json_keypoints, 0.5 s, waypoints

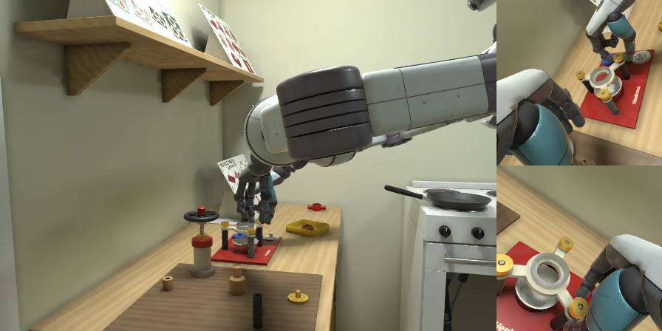R 753 -198 110, -1 1 -100, 99 13 -1, 19, tips 21 30 154, 23 85 155, 8 54 93. L 676 48 189, 0 0 -100, -80 60 0, 49, tips 21 -23 153, 30 -93 155, 6 -93 154. Base. Camera 282 1089 457, 37 -92 -12, -93 -37 -1
{"right": {"points": [754.6, -199.3, 229.7, 734.0, -200.4, 109.9, 772.8, -195.5, 109.5], "thumb": [21.5, 30.4, 153.6], "index": [22.7, 85.5, 154.6], "middle": [8.4, 54.3, 92.9]}, "left": {"points": [676.7, 48.3, 309.1, 648.7, 68.8, 189.1, 704.0, 27.1, 189.1], "thumb": [21.4, -23.1, 153.2], "index": [30.1, -92.6, 154.5], "middle": [6.0, -92.8, 154.2]}, "base": [0.0, 0.0, 0.000]}

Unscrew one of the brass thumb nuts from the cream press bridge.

{"right": {"points": [754.9, -197.4, 230.6, 740.7, -183.8, 110.7, 769.0, -210.5, 110.6], "thumb": [21.5, 30.3, 153.3], "index": [22.3, 86.1, 154.9], "middle": [8.3, 54.3, 92.7]}, "left": {"points": [676.9, 48.7, 309.0, 648.9, 69.1, 189.0, 704.3, 27.3, 189.0], "thumb": [21.5, -23.5, 153.2], "index": [30.0, -91.9, 154.5], "middle": [6.0, -92.0, 154.1]}, "base": [0.2, 0.1, 0.000]}
